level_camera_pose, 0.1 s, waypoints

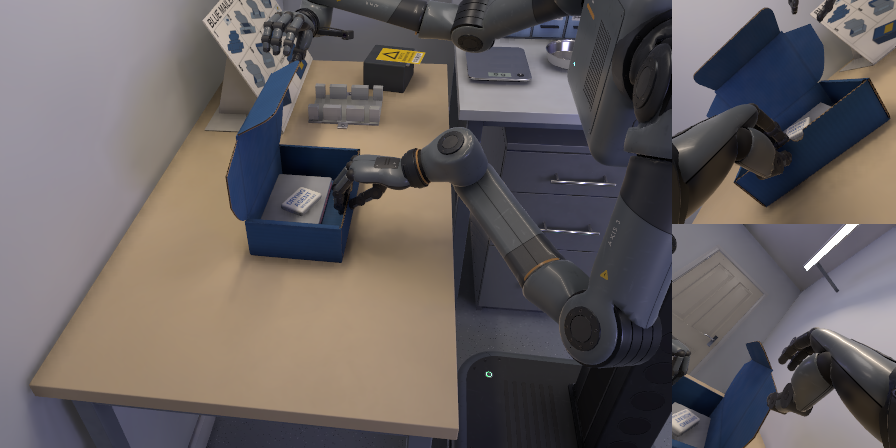R -108 467 1091, -26 49 -83, -14 -87 -47, 47, tips 17 15 124, 26 78 124, 6 79 124, -15 79 121. L 10 633 847, -43 90 10, 88 44 -20, 0, tips 16 -43 121, 24 -56 125, 6 -55 125, -13 -55 121. Base. Camera 699, -2 63 78, 100 3 0
R473617523474549417486413453047t500500500i500500500m500500500r500500500 L502658462457590510588544480000t500500500i500500500m500500500r500500500 B500500500

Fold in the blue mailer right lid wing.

R470622524479551417457419461047t499499499r500499500 L502661462458591509588542480000t504475488i499519491m500510495r500506497 B501500500
